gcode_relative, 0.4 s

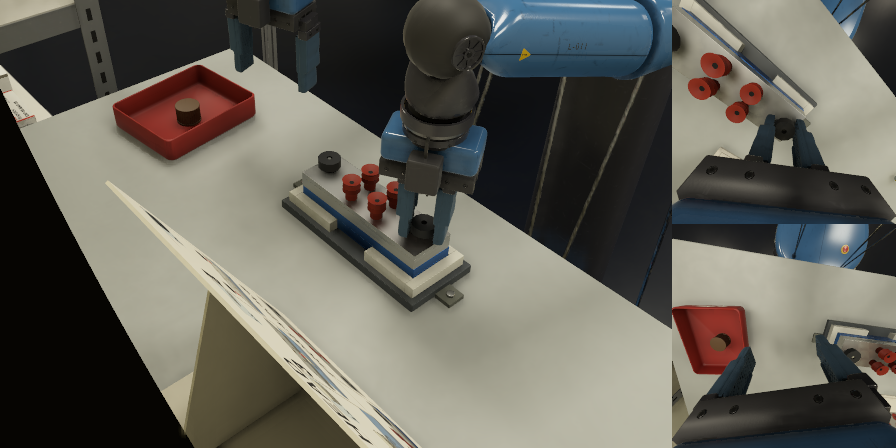R 414 -198 127, 0 0 -100, -28 96 0, 85. L 447 89 76, 0 0 -100, -47 88 0, 27. Base. Camera 920 455 608, -51 -54 -67, -73 68 1

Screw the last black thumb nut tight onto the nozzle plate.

T2 G91 G1 X0.0 Y0.0 Z0.0 A-0.1 B-0.1 C-24.4 S21.7
